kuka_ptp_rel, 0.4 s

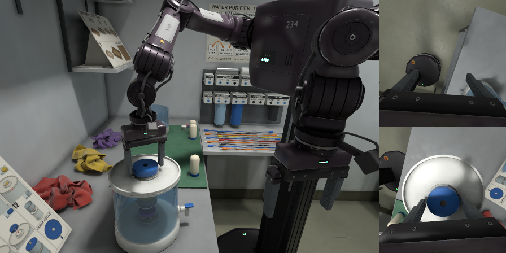R joints 102 5 -128 71 -58 23 -110, 556 -46 993, 0 0 -100, 100 -2 0, 80. L joints 124 67 -135 123 -72 4 -147, 383 300 1047, 0 0 -100, 94 -33 0, 110. Torso joints 856. Base. Camera 726 469 1322, -48 -80 -36, -86 50 3

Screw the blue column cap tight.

R: PTP_REL {A1 0.25, A2 -0.32, A3 -0.56, A4 -0.08, A5 0.46, A6 0.53, A7 -23.06}
R: GRIP(40.0)
L: PTP_REL {A1 -0.06, A2 0.00, A3 -0.03, A4 -0.04, A5 0.07, A6 -0.05, A7 -0.04}
